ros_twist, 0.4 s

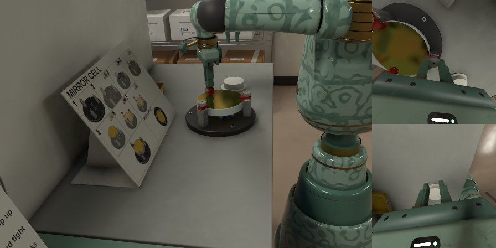R 383 -336 158, 0 1 -100, -96 -27 0, 24. L 437 -23 105, 0 0 -100, 39 -92 0, 25. Base. Camera 247 1145 587, 21 -86 -48, -98 -19 -8

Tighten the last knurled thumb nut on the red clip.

right_twist: {linear: {x: 0.000, y: 0.000, z: 0.000}, angular: {x: 0.00, y: 0.00, z: 0.00}}
right_gripper: {position: 0.024}
left_twist: {linear: {x: 0.000, y: 0.000, z: 0.000}, angular: {x: 0.00, y: -0.01, z: -2.05}}
left_gripper: {position: 0.000}
cmd_vel: {linear: {x: 0.000, y: 0.000}, angular: {z: 0.000}}
